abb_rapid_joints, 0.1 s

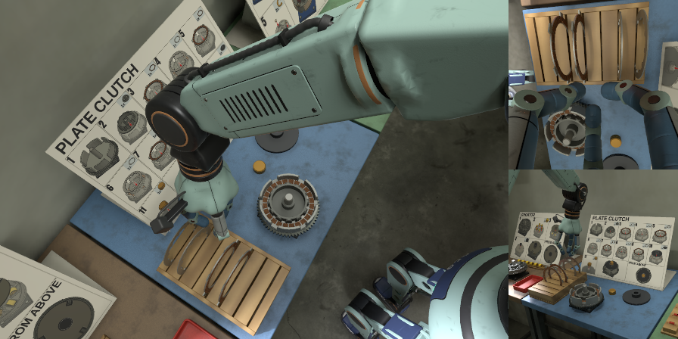R joints -30 29 93 13 56 37, 406 309 172, -18 19 -97, 95 -24 -23, 20, tips 0 -18 146, 15 9 146, -16 9 147. Torso joints 275. Base. Camera 219 334 747, 34 -22 -91, -64 -77 -6
MoveAbsJ [-29.6,29.1,92.5,13.0,56.1,36.7], vmax, fine, tool0;
g_MoveTo 19.9;
Set_thumb [0.0,-17.8,146.4];
Set_index [15.4,9.1,146.2];
Set_middle [-15.7,9.1,146.7];
Set_torso [274.5];
Set_base [0.0,0.0,0.0];

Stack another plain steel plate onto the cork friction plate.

MoveAbsJ [-33.7,31.6,88.0,6.2,57.8,37.0], vmax, fine, tool0;
Set_thumb [0.0,-17.9,146.4];
Set_index [15.5,9.2,146.2];
Set_middle [-15.4,9.5,146.7];
